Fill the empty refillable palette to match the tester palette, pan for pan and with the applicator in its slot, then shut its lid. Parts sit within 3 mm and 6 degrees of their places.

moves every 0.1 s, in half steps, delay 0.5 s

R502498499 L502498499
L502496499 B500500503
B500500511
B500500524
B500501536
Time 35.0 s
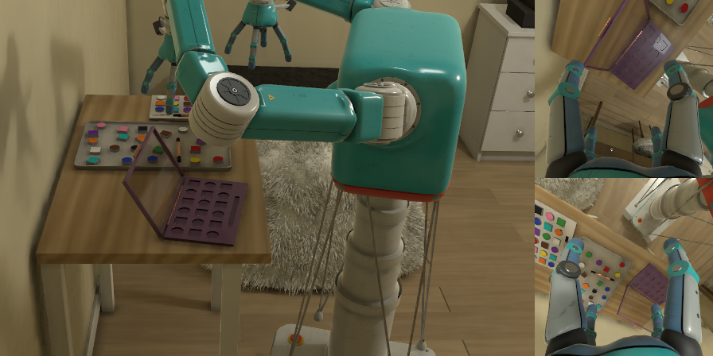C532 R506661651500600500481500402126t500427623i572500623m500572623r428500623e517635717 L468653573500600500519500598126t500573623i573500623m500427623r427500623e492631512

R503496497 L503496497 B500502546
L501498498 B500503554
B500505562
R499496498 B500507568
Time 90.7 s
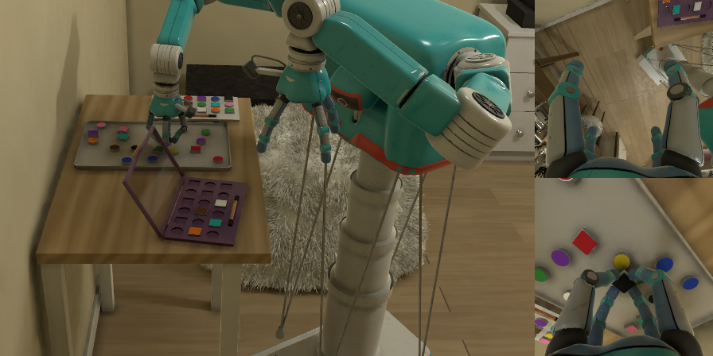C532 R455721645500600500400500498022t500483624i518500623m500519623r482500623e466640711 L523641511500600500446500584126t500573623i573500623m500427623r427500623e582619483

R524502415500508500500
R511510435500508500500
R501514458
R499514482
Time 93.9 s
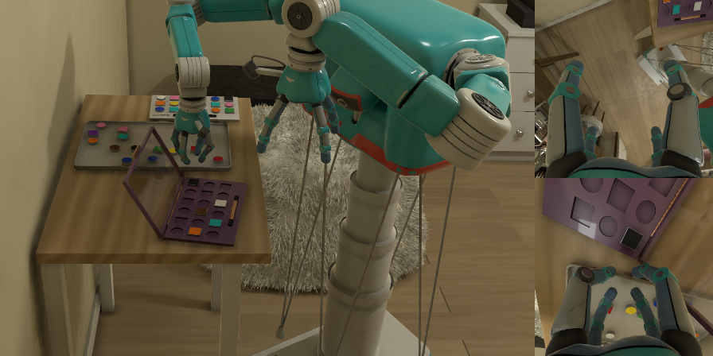C532 R468717627500600500411500546033t500477624i523500623m500523623r477500623e461647698 L523641511500600500446500584126t500573623i573500623m500427623r427500623e582619483

R450494543500534500500
R446496529500534500500e505486509
R447500502500534500500
R452502476501534502500
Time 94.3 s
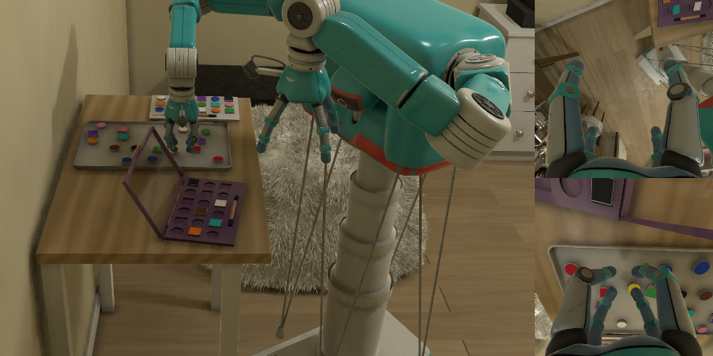C532 R460717640500600500426500568033t500477624i523500623m500523623r477500623e465643709 L523641511500600500446500584126t500573623i573500623m500427623r427500623e582619483

R467506457502532501500
R485508454500526500500
R497508468500518500500
R500506484501512502500
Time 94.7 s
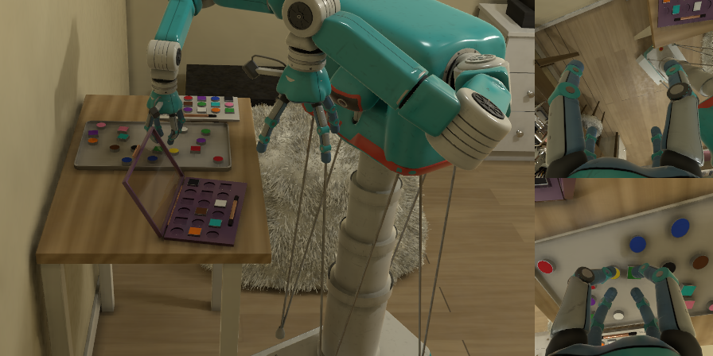C532 R448717645501600500446501584033t500477624i523500623m500523623r477500623e466641712 L523641511500600500446500584126t500573623i573500623m500427623r427500623e582619483

R500506494
R501504498500502500500
hold
hold
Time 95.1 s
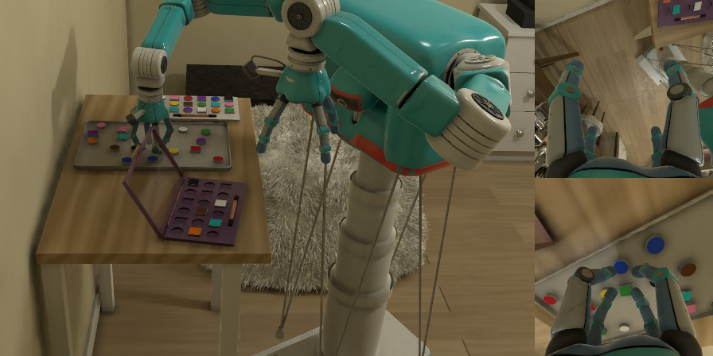C532 R444719637501600500464500593033t500477624i523500623m500523623r477500623e463646703 L523641511500600500446500584126t500573623i573500623m500427623r427500623e582619483

hold
R502506501
R504516501
R504522501
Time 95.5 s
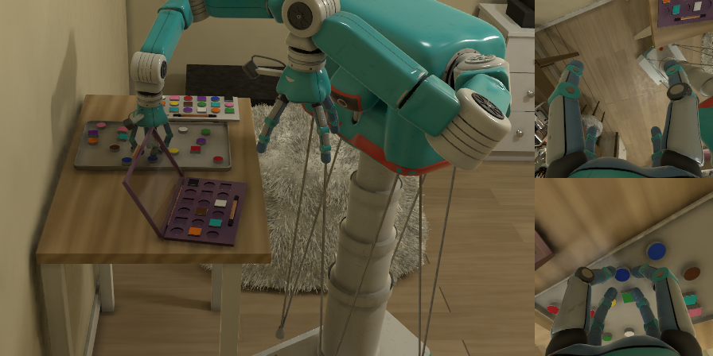C532 R443721635500600500467500594033t500477624i523500623m500523623r477500623e463647702 L523641511500600500446500584126t500573623i573500623m500427623r427500623e582619483

R504520499
R502514499
R502506501
R502500501
hold
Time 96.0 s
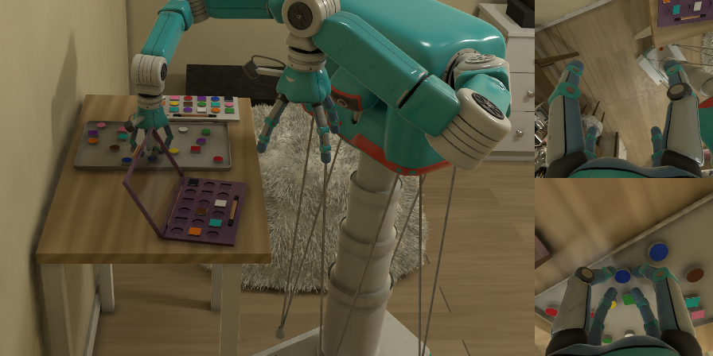C532 R444723636500600501466500594033t500477624i523500623m500523623r477500623e463649702 L523641511500600500446500584126t500573623i573500623m500427623r427500623e582619483

R501500502
hold
Rt500505500i496500500m500495500r505500500
Rt500506500i495500500
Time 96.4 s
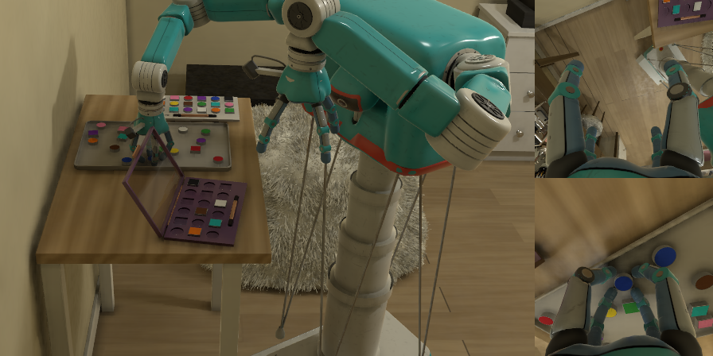C532 R444726635500600500466500594033t500477623i523500623m500523623r477500623e463650701 L523641511500600500446500584126t500573623i573500623m500427623r427500623e582619483

R502500501i495500500m500495500r505500500
Rt500506500i495500500m500494500r506500500
Rt500502500i495500500m500499500r506500500
R501494502t500502499i498500499m500498499r502500499
R502488506t500504497i495500497m500494497r505500497
R504474515t500504498
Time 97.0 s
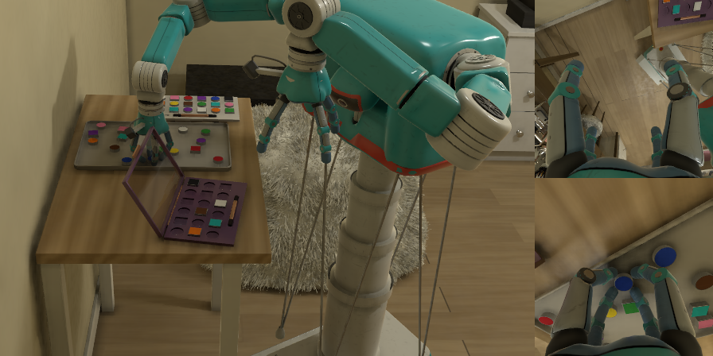C532 R444726635500600500466500594025t500481623i520500623m500520623r480500623e463650701 L523641511500600500446500584126t500573623i573500623m500427623r427500623e582619483

R512466528498498501500i496500498
R529472546498494501500m500495498
R548484555500492500500
R567492531500492500500e518480535
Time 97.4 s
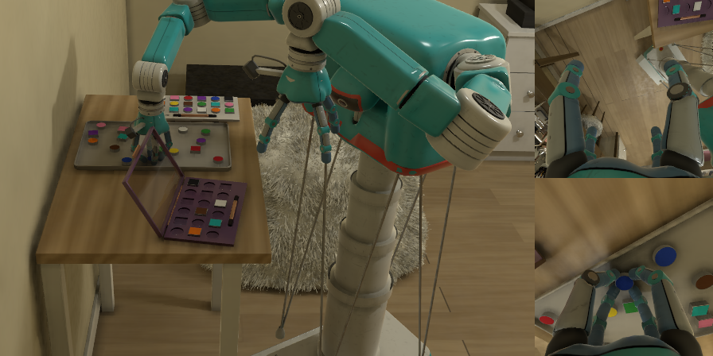C532 R444726635500600500466500594023t500483624i518500624m500519624r482500624e463649702 L523641511500600500446500584126t500573623i573500623m500427623r427500623e582619483

R578496495500492500500e504496507
R579498455500492500500e486516473
R573500428501492498500
R565496412502490499500
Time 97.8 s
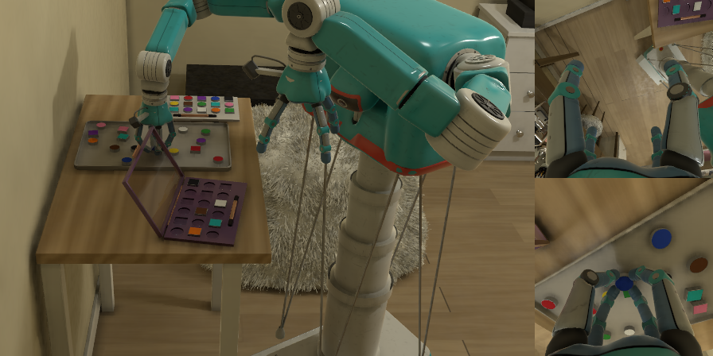C532 R448721643500600500464500593022t500483623i518500623m500519623r482500623e466644711 L523641511500600500446500584126t500573623i573500623m500427623r427500623e582619483

R559494405500490500500
R551492401500490500500
R545494400500492500500
R540496398498490501500
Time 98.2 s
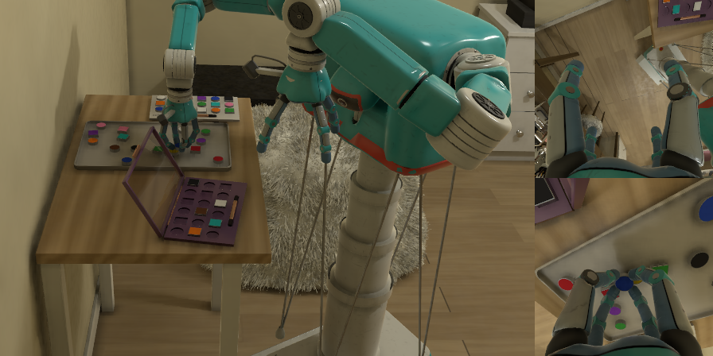C532 R464721639500600500458500591022t500483623i518500623m500519623r482500623e465647707 L523641511500600500446500584126t500573623i573500623m500427623r427500623e582619483

R536496397498490501500e495520391
R530496396500490500500e501510390
R525494396500490500500
R520494393500490500500
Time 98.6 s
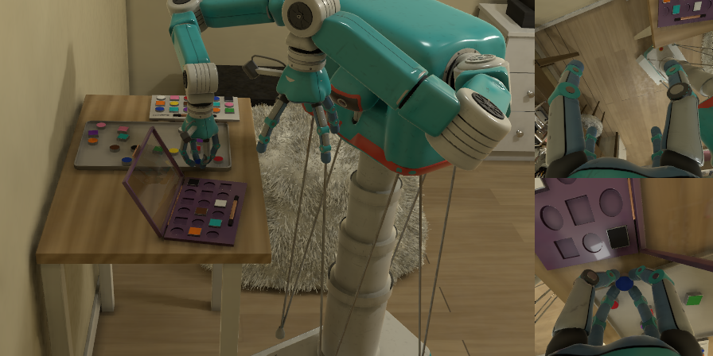C532 R476720619500600501452500588022t500483623i518500623m500519623r482500623e460656685 L523641511500600500446500584126t500573623i573500623m500427623r427500623e582619483

R515496390498490501500
R509498390498492501500
R504500395498492501500
R499506415498492501500
